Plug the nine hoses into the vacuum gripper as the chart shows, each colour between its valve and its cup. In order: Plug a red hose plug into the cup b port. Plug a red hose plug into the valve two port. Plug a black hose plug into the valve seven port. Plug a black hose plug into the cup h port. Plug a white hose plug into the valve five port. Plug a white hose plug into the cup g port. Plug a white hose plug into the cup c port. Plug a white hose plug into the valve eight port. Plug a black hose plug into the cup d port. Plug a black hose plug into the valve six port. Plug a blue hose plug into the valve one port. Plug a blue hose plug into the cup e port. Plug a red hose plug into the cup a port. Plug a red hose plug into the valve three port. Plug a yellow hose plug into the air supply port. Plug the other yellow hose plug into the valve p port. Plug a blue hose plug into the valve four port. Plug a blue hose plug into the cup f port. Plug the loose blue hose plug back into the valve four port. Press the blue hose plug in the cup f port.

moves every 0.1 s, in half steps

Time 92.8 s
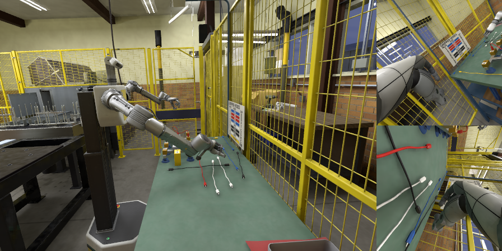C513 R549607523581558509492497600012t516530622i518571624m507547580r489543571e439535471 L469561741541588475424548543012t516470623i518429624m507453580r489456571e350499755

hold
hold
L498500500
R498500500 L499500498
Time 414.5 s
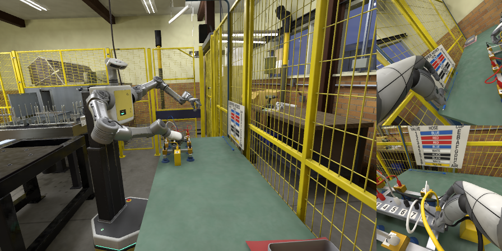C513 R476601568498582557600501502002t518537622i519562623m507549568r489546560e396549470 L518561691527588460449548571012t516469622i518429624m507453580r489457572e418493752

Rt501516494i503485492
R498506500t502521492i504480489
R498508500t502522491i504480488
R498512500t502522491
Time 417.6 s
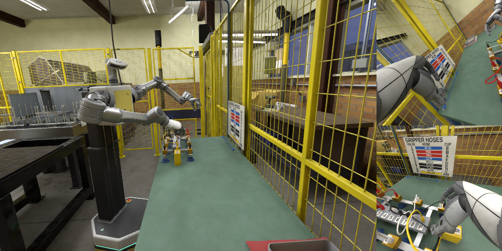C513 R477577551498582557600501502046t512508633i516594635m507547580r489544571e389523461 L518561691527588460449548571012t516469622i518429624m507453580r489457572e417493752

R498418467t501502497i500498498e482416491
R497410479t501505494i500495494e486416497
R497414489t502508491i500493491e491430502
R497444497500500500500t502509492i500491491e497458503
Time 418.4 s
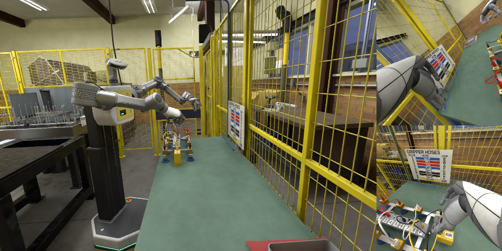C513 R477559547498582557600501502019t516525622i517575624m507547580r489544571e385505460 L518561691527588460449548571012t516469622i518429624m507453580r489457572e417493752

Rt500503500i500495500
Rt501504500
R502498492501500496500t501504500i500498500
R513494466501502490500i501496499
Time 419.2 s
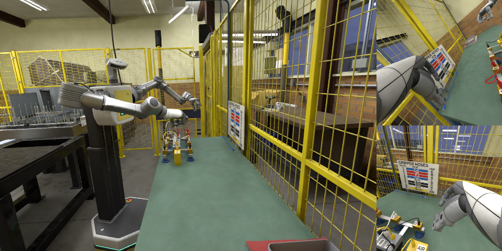C513 R485557519522582553596473500012t516531622i518571623m507547580r489544571e373505457 L518561691527588460449548571012t516469622i518429624m507453580r489457572e417493752

R477498298471496451500
R444504298461490457500e402488496
R417508316455484466500
R401514345456480476500
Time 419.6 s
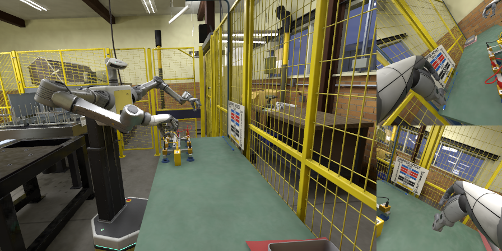C513 R474558479543584532584450520012t516531622i518571623m507547580r489544571e352502455 L518561691527588460449548571012t516469622i518429624m507453580r489457572e417493752

R403514378462480486500
R417512415470482495500
R443508450481488501500
R471504478491494502500
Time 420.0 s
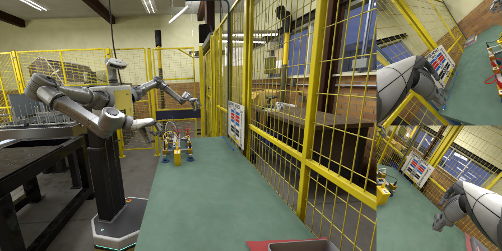C513 R459560463544588521579452537012t516531622i518571623m507547580r489544571e341496458 L518561691527588460449548571012t516469622i518429624m507453580r489457572e418493752

R491502496
hold
hold
hold
hold
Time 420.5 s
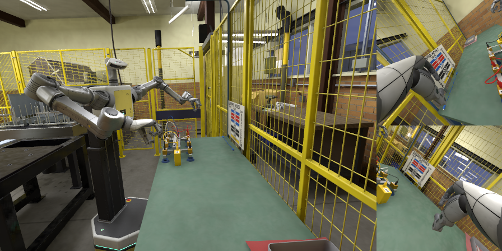C513 R459560462543588521579452538012t516531622i518571623m507547580r489544571e341496458 L518561691527588460449548571012t516469622i518429624m507453580r489457572e418493751

hold
R498498501
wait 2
R498498501 L514504493510504494500
L534512488518506486500
L548518483523508481500
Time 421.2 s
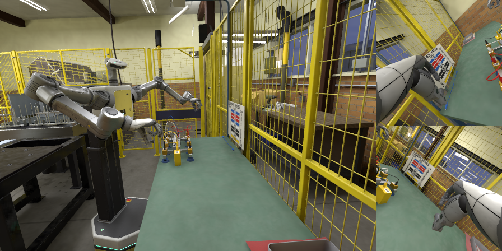C513 R459560463543588521579452538012t516531622i518571623m507547580r489544571e341496458 L520562690529589464452546574012t516469622i518429624m507453580r489457572e421494750

L554520481526508478500
L556520481527510476500
L554522483527508476500
L554522481525506473500
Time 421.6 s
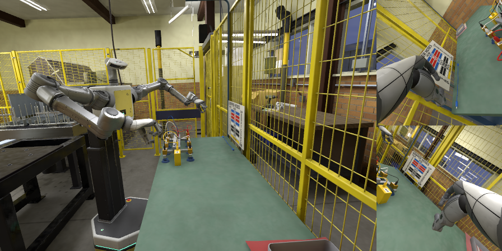C513 R459560463543588521579452538012t516531622i518571623m507547580r489544571e341496458 L533566687541588478464538585012t516469622i518429624m507453580r489457572e431498747

L554522481525506473500
L556524481526506472500
L558528482526504472500
L558534482524500471500
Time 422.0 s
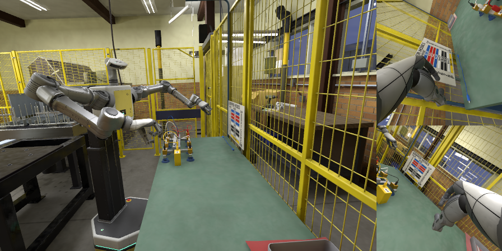C513 R459560463543588521579452538012t516531622i518571623m507547580r489544571e341496458 L547573683558581493475526593012t516469622i518429624m507453580r489457572e439506743

L558538482524498471500
L559548480526496472500
L563558481525494473500
L560572482522490477500
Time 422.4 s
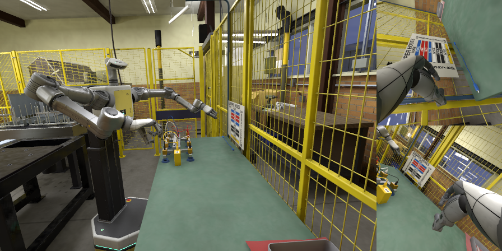C513 R459560463543588521579452538012t516531622i518571623m507547580r489544571e341495458 L561582679572568507477514596012t516469622i518429624m507453580r489457572e446523737

L556584483520490480500
L545590487514490487500
L536586489511492490500
L527572492508494494500
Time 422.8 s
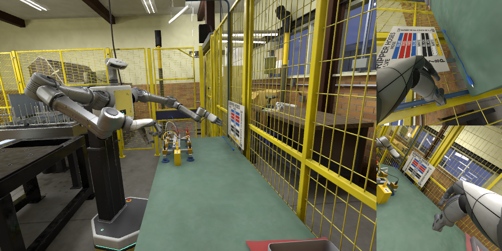C513 R459560463543588521579452538012t516531622i518571623m507547580r489544571e341495458 L572600677578560519472505596012t516469622i518429624m507453580r489457572e451545727

L518554494505496495500
L509528496
hold
hold
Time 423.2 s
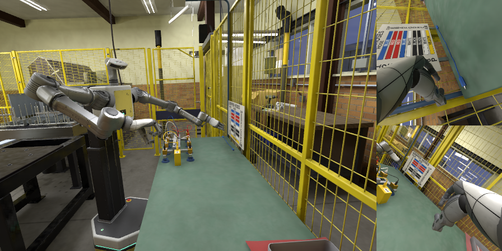C513 R459560462543588521579452538012t516531622i518571623m507547580r489544571e341495458 L575607676578558522471504596012t516469622i518429624m507453580r489457572e452553722

hold
hold
L507516506t500498500i500502500
L515532508t501495500i500505500
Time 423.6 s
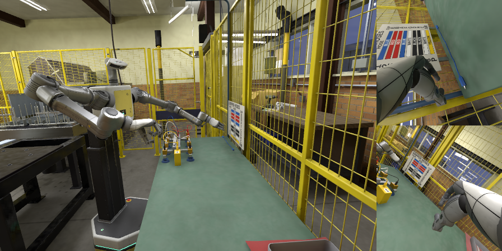C513 R459560463543588521579452538012t516531622i518571623m507547580r489544571e341495458 L575607676579558522471504596012t516469622i518429624m507453580r489457572e453554721

L520546509i500505500
L520550511t501495500i501505500
L514550510t501495500i501505500
L507542506t501495500i501505500
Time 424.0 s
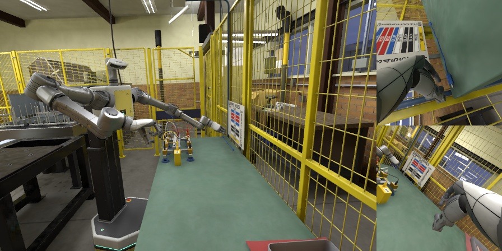C513 R459560462543588521579452538012t516531622i518571623m507547580r489544571e341495458 L580619678578558522471504596002t517463622i519436624m507453580r489457572e455561712

L501532502500498498500t501495500i500505500
L496522501t501495500i500505500
L484512496t501496500i501505499
L472504495t500499500i500501499
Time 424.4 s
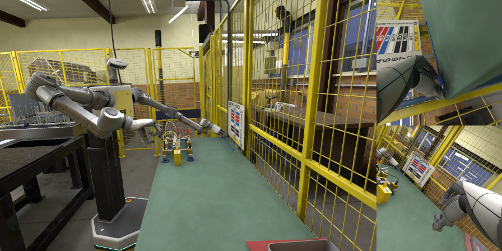C513 R459560462543588521579452538012t516531622i518571623m507547580r489544571e341495458 L580624678579557522470504595000t518457622i519441624m507453580r489457572e454566709

L465498491t500494498i501506497m500500499r500500498
R497498503 L465498491t501486494i502514492m500500497r500500497
L465498491t502482491i504518489m500500496r500500497
L465500491t502484492i502516490r500500497
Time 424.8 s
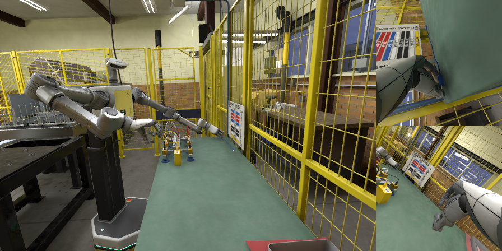C513 R459560463543588521579452538012t516531622i518571623m507547580r489544571e341495458 L572624676579557523470504595000t519454621i523445623m507453577r489457569e448568715

L467502492t502484492i501516490m500500497r500500497
L469498492t502485493i503515491m500500497r500500497
L467498492t501490496i502510495m500500497r500500497
L467498492t501492497i502508496m500500497r500499497
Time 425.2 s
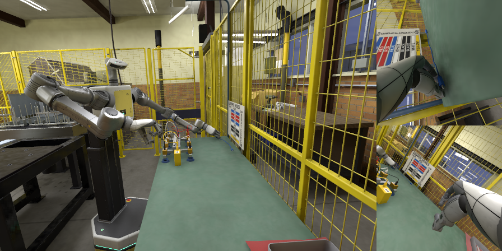C513 R459560463543588521579452538012t516531622i518571623m507547580r489544571e341495458 L566624674579557523470504595000t519455621i520444623m507453573r489457565e443570719

L467498492t501492497m500500497r500499497
L470498495t501492497m500500497r500499497
L490492499t501490496i501510494m500499497r500499498
L509482504t501488495i501512493
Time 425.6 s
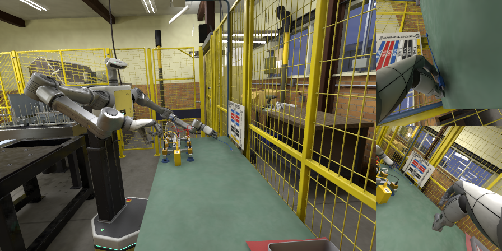C513 R459560463543588521579452538012t516531622i518571623m507547580r489544571e341495458 L561624672579557523470504595000t519455622i522444623m507453569r489455561e440571722

L514466503t501486494i500514492m500499499r500498499
L503450503t501485493i501515491
L488426499t500492496i501508495m500500502r500500502
L476412496t499505500i499495499m500502507r500501506
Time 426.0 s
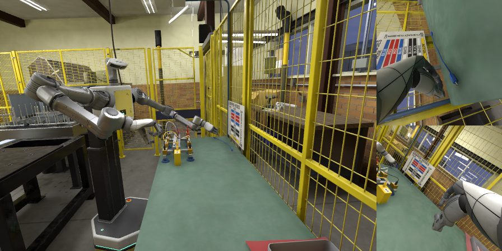C513 R459560463543588521579452538012t516531622i518571623m507547580r489544571e341495458 L562614672579557523470504595000t519455621i520445623m507452568r489454561e442563726

L480436497t498514501i498486501m499501508r500503510
Lt498514501i498486501
hold
L500500500m500500502
